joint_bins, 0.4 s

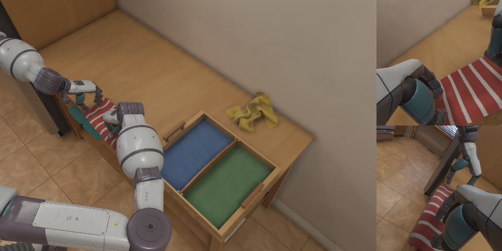R joints 98 53 -82 116 95 -56 -35, 587 -82 54, 0 0 -100, -1 100 0, 35, tips 22 30 153, 30 85 154, 6 86 154. L joints 108 54 -97 133 36 -79 87, 599 129 55, 0 0 -100, -100 0 0, 35, tips 21 -30 153, 30 -86 155, 6 -86 154. Torso joints 409. Base. Camera 292 -819 1114, 41 42 -81, 71 -70 -1

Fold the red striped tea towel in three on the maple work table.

128 124 129 122 130 126 125 74 128 128 128 128 128 128 128 128 128 128 128 130 122 130 132 123 76 128 128 128 128 128 128 128 128 128 128 120 125 128
